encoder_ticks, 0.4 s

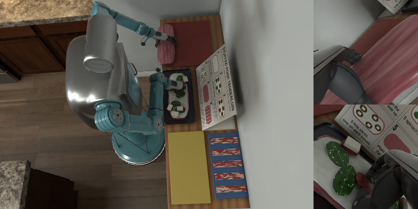R joints 32 -1 -81 87 -8 -91 87, 353 65 884, 0 0 -100, 99 -13 0, 16, tips 17 25 106, 17 68 108, 7 44 66. L joints -31 58 -8 96 -5 -1 57, 332 430 862, 27 -6 -96, -95 16 -28, 96, tips 16 21 118, 22 -111 121, 2 -107 122. Torso joints 452. Base. Camera 288 -636 2367, -4 39 -92, 99 -11 -9
2414,2041,1128,3035,1958,1013,3041,16,17,25,106,17,68,108,7,44,66,1698,2706,1956,3140,1991,2033,2702,96,16,21,118,22,-111,121,2,-107,122,452,0,0,2048

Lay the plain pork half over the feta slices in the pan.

2439,2030,1123,3062,1981,972,3041,1,17,28,105,18,62,106,7,45,62,1692,2710,1961,3148,1992,2027,2703,96,14,16,119,22,-108,122,3,-94,122,451,0,0,2048
